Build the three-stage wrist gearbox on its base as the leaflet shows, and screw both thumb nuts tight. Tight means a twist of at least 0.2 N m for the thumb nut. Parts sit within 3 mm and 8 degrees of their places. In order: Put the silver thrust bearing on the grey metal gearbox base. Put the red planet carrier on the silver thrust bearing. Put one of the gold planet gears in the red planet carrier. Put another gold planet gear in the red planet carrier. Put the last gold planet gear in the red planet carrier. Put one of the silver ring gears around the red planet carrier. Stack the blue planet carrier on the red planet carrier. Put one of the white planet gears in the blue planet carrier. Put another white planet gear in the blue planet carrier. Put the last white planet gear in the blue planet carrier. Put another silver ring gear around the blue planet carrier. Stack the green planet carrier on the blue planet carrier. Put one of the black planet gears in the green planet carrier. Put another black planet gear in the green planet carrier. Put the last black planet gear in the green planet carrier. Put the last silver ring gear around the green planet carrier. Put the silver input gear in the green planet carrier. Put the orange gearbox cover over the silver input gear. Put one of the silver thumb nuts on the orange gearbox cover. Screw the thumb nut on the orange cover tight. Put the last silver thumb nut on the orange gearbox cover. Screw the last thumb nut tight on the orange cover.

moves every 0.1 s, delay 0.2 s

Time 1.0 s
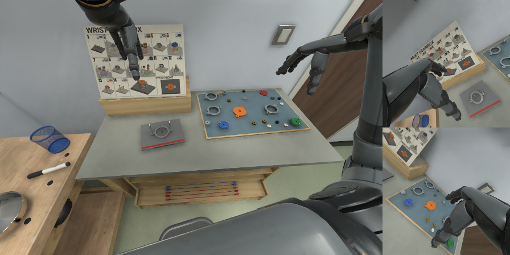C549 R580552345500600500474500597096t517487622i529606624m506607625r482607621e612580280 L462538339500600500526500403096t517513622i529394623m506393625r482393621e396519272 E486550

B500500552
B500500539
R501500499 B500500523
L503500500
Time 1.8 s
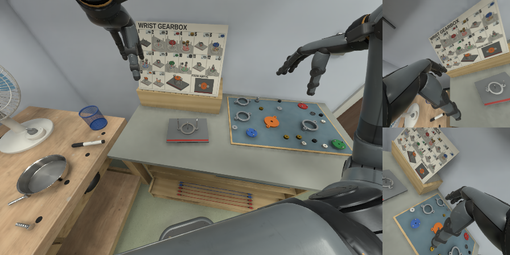C549 R580552345500600500474500597096t517487622i529606623m506607625r482607621e612580280 L462538339500600500526500403096t517513622i529394623m506393625r482393621e395519272 E486550

hold
hold
hold
E496499
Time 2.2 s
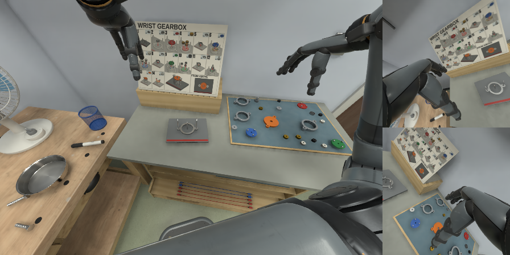C549 R580552345500600500474500597096t517487622i529606623m506607625r482607621e612580280 L462538339500600500526500403096t517513622i529394623m506393625r482393621e396519272 E486550

E476495
E447489
E422484
E415483
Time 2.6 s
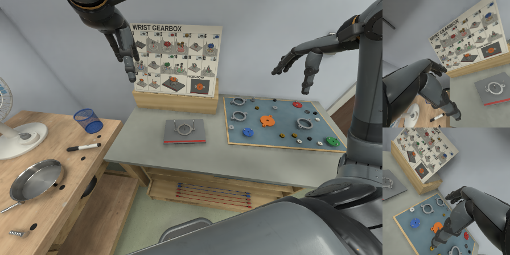C549 R574552349500600500469500595096t517487622i529606623m506607625r482607621e609580286 L456538337500600500531500405096t517513622i529394623m506393625r482393621e394520266 E483549

E430486
hold
hold
hold
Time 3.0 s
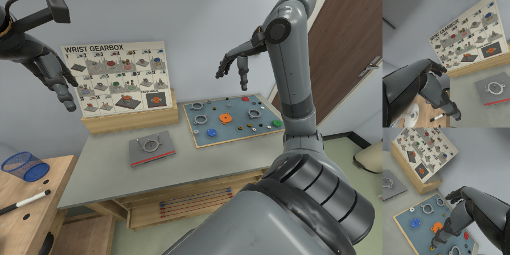C545 R535553364500600500442500581096t517487622i529606623m506607625r482607621e587581315 L426539318500600500558500419096t517513622i529394623m506393625r482393621e388521232 E465546

hold
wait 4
Rm500488501r501494501
Rm500457489r503467498
Ri500499500m500441465r505439475
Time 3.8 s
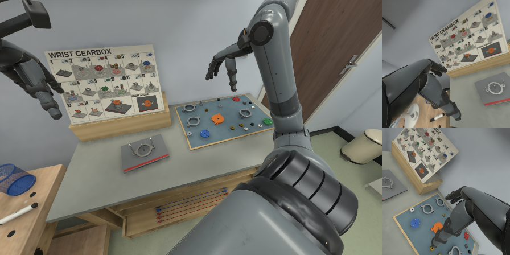C544 R526554366500600500437500577096t517487622i529606623m506607625r482607621e582582320 L420540312500600500563500423096t517513622i529394623m506393625r482393621e388521224 E462545

Rm500454455r504444454
Rm500478464r502467450
Rr500491471
Rm500498493
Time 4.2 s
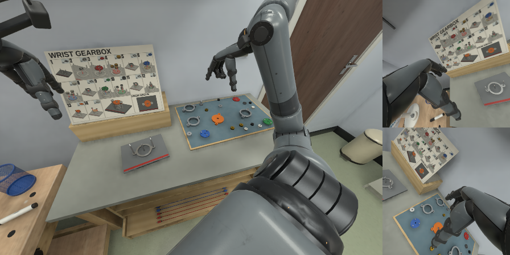C544 R526554366500600500437500578073t517487622i529605624m506550595r487549600e582582320 L420540312500600500563500423096t517513622i529394623m506393625r482393621e388521224 E462545

Rm500499496r500500495
R502500502500501500500t500505501i499490501r500500496 L498500498500499500500
R506500506500504500500t500510502i499485501e506496497 L494500493500498500500
R511504512500506500500t500511501i499484497m500500499e514494491 L490500488500496500500
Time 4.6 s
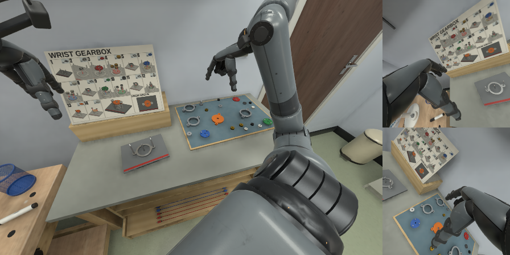C544 R526554366500600500437500577071t517487622i529605624m506544577r487540570e582582320 L420540312500600500563500423096t517513622i529394623m506393625r482393621e388521224 E462545

R518512519500506500500t500511500i499487491e520496484 L487500485500495500500
R524519526501507500500t500511495i499487485e525494478 L486500483500495500500
R527525530501508500500t500513488i499489488e523496477 L485500482500494500500
R529528531501508500500t500513485i499490493e514503482 L483499481500493500500
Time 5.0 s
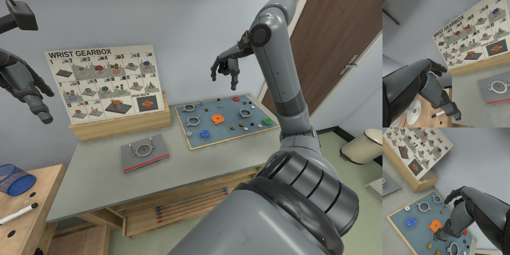C544 R531556371500600500443500582049t517499623i527586621m506544575r487540567e587580317 L417540308500600500567500426096t517513622i529394623m506393625r482393621e386521219 E462545

R529529532501508500500t500511488i500497498e506508487 L482500480499493500500
R528530532501508500500t500509494i500497499 L481500479499493500500
R528530532501508500500t500502501i499495499m500500499r500500499 L481500479500493500500
R528530531501508500500t500501500i500498500m500499500r500500499 L481500478500493500500
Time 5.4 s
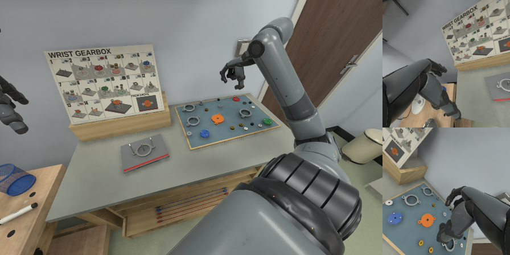C544 R543567385499600501453499588027t517515610i526573609m506544575r487540567e594580309 L409540300500600500574500433096t517513622i529394623m506393625r482393621e384522211 E462545

R528530531501509500500t500502499i500498500m500499500e496508500 L481500478499493500500
R528530532501509500500t501510496i500493497m500500498r500500498e494508502 L482499479499493500500
R528530532501508499500t500502499i500501500m500501500r500500501e494505504 L482499481500493500500
R527530532501508499500r500500501 L483500482500493500500
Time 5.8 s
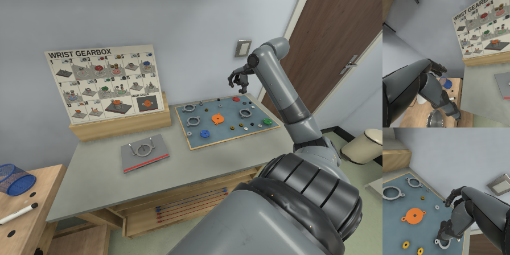C544 R555580399499600501464499593022t517519609i526571609m506543575r487540566e593583307 L401540290500600500581500441096t517513622i529394623m506393625r482393621e384522200 E462545

R527529532501509500500 L485500483499494500500
R527529532501509500500m500500501 L487500484499495500500
R528530532501508500500 L488500487500496500500
R527530532501508500500 L491500491500497500500
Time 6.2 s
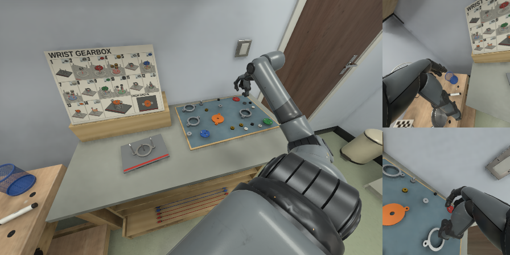C544 R568593414500600501477499597019t517521607i526571609m506544575r487540567e591584310 L394539282500600500587500450096t517513622i529394623m506393625r482393621e385523191 E462545

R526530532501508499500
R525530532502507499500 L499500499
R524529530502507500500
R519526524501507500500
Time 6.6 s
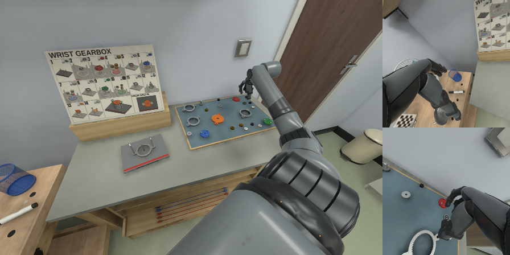C544 R580607428500600501489499599020t517521607i526572609m506544575r487540567e585582317 L390540277500600500589500454096t517513622i529394623m506393625r482393621e386523187 E462545

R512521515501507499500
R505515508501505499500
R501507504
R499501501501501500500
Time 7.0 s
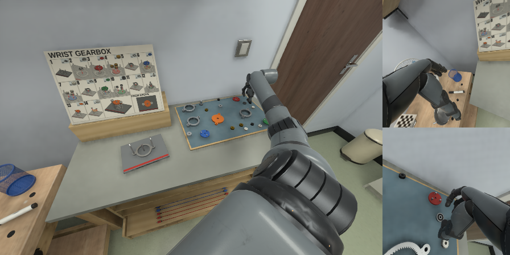C545 R589618438500600502499498600020t517521607i526572609m506544575r487540567e578579324 L390540277500600500589500454096t517513622i529394623m506393625r482393621e386523186 E462545

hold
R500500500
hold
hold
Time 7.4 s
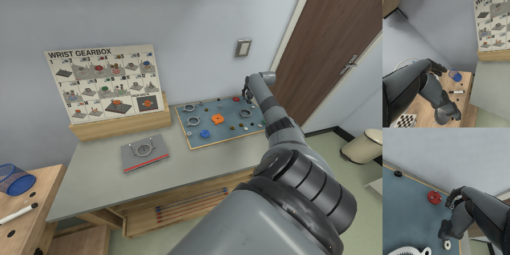C544 R589620439501600503501497600020t517521607i526572609m506544575r487540567e577580325 L390540277500600500589500454096t517513622i529394623m506393625r482393621e386523186 E462545

R499491500
R499483500
R500481500
R500484500
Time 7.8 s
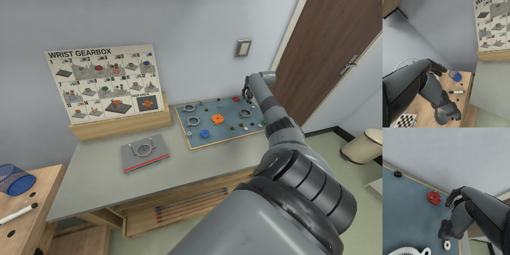C545 R589618439501600503501497600020t517521607i526572609m506544575r487540567e577579325 L390540277500600500589500454096t517513622i529394623m506393625r482393621e386523186 E462545

R500490500
hold
hold
hold
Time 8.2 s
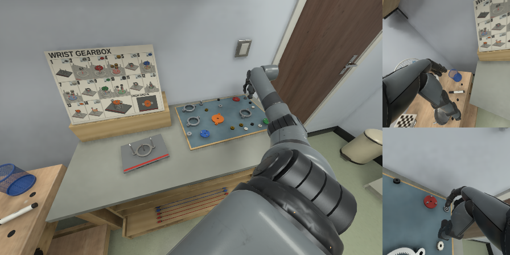C544 R589612439501600503501497600020t517521607i526572609m506544575r487540567e578577325 L390540277500600500589500454096t517513622i529394623m506393625r482393621e386523187 E462545

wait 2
R499500499 L500500501 B502500498
R499500498 L501500502 B505500495
R499500496500499500500 L502500504 B508500491
R499501495 L502500506500501500500 B510500489
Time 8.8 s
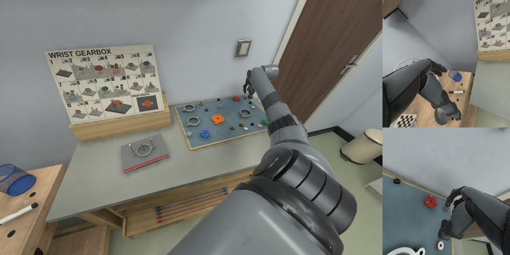C544 R589612439500600503501497600020t517521607i526572609m506544575r487540567e578577325 L390540278500600500589500454096t517513622i529394623m506393625r482393621e385523187 E462545

R498501495500499500500 L503500506500502500500 B512500487
R495500495500498500500 L503500505 B513500486
R493499495500498500500 L501500503 B514500485
R491500496500498500500 B513500486
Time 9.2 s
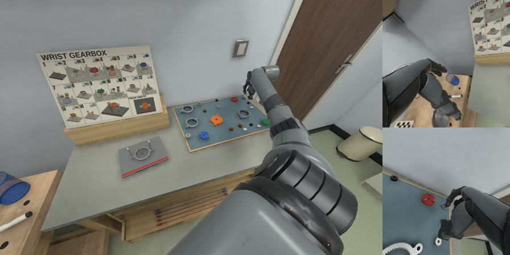C544 R588612437501600503500497600020t517521607i526572609m506544575r487540567e580579323 L391539279500600500588500453096t517513622i529394623m506393625r482393621e385523189 E462545

R489500497500497500500 B512500488
R488500499500497500500 L500500498 B510500491
R488499500499498500500 L499500496 B507500493
R488499501 L498500494500499500500 B504500496
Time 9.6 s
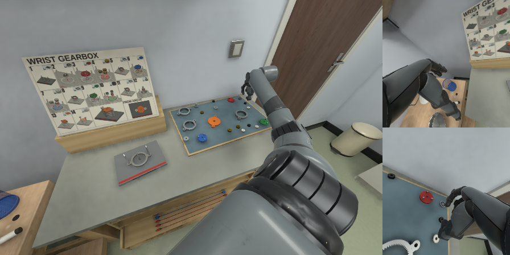C545 R585612435501600503496497600020t517521607i526572609m506544575r487540567e581581321 L392540280500600500588500452096t517513622i529394623m506393625r482393621e385523189 E462545

R490498502500499500500 L498499493
R492499502501498500500 L498499494500499500500
R493500502 L498500495500499500500
L499500498
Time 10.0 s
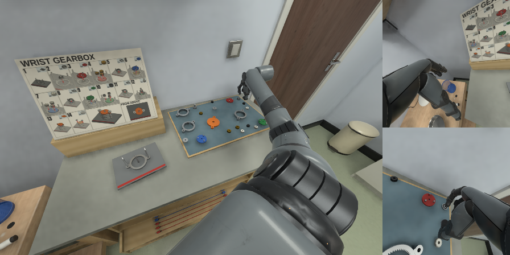C545 R580612435501600502494498600020t517521607i526572609m506544575r487540567e580581322 L391540278500600500588500453096t517513622i529394623m506393625r482393621e385523187 E462545

hold
hold
hold
hold
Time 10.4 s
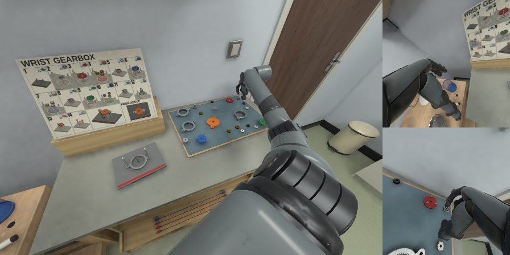C544 R578612436501600503493497600020t517521607i526572609m506544575r487540567e579581322 L390540277500600500589500454096t517513622i529394623m506393625r482393621e386523187 E462545

L500501500
R500499500e500502501 L500504500e500504500
Re501505501 L500508500e500508500
Re501507502 L500511500e500512500
Re501509502 L500514500e500515500
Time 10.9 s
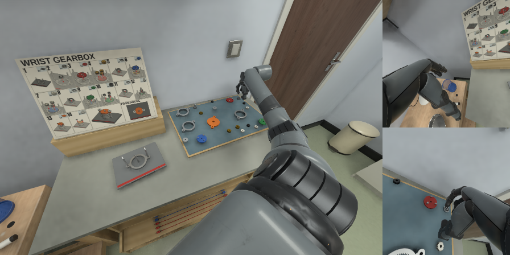C544 R578611436501600503493497600020t517521607i526572609m506544575r487540567e579581323 L390540277500600500589500454096t517513622i529394623m506393625r482393621e385522187 E462545

Re501511503 L500517499e500517500
Re501511503 L500518499e500519500
Re501511503 L500518500e500519500
Re501510503 L500518500e500518500
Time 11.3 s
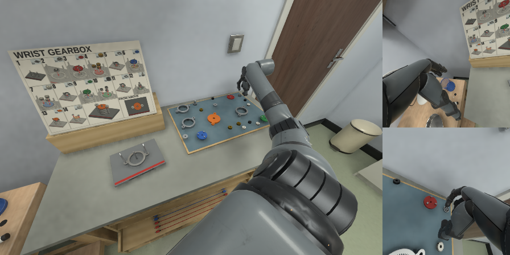C544 R578604436501600503493497600020t517521607i526572609m506544575r487540567e579578323 L390540277500600500589500454096t517513622i529394623m506393625r482393621e385522187 E462545

Re501509503 L500516500e500516500
Re500507503 L500512500e500513500
R500500500e500506502 L500509500e500510500
R500501500 L500505500e500506500
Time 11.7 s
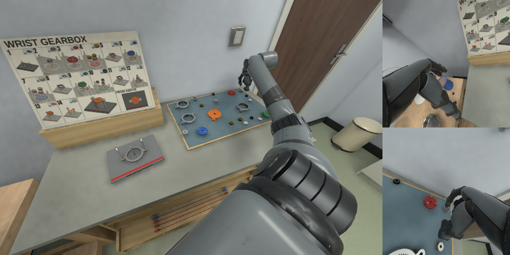C545 R578596436501600503493497600020t517521607i526572609m506544575r487540567e580575325 L390540277500600500589500454096t517513622i529394623m506393625r482393621e385522187 E462545

hold
hold
R501498504500505500500
R502498509500511500500
